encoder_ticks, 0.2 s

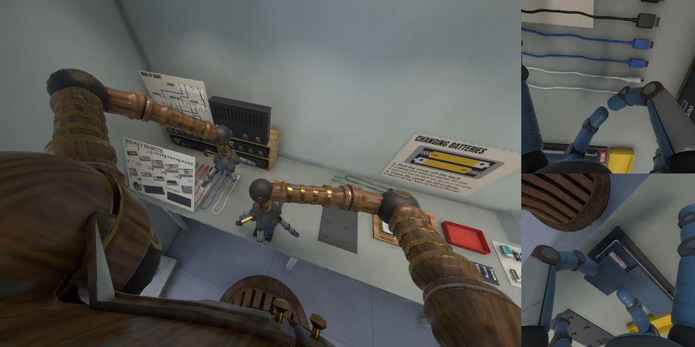R joints 11 62 -102 114 62 -98 105, 398 102 70, -1 -11 -99, 100 1 -1, 48, tips 0 -33 164, 132 0 168, 0 34 164, -132 0 169. L joints 57 99 -127 108 87 -52 -81, 594 383 78, -1 0 -100, 64 77 -1, 7, tips 0 13 163, 146 0 158, 0 -13 163, -146 0 158. Torso joints 400. Base. Head 20 52. Camera 108 30 838, 58 21 -79, 34 -94 0
2174,2754,892,3347,2752,936,3247,48,0,-33,164,132,0,168,0,34,164,-132,0,169,2699,3171,599,3280,3037,1456,1127,7,0,13,163,146,0,158,0,-13,163,-146,0,158,400,0,0,2048,2276,2635

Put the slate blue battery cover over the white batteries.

2158,2745,890,3325,2737,950,3243,44,0,-32,163,132,0,168,0,32,164,-138,0,164,2699,3171,599,3280,3037,1456,1127,7,0,13,163,146,0,158,0,-14,163,-145,0,158,401,0,0,2048,2274,2635
